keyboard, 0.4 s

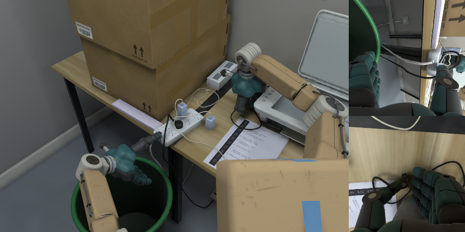R 297 843 934, 15 99 8, 59 -16 79, 27, tips 0 -27 180, 43 25 184, 14 25 184, -14 25 184, -43 25 184. L -112 918 724, 64 51 58, 38 -86 34, 156, tips 0 97 180, 43 -93 183, 14 -93 183, -14 -93 183, -43 -93 183. Camera 1632, -1 69 72, 100 1 0

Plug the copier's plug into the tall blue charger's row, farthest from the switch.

R> a1 f3 e1
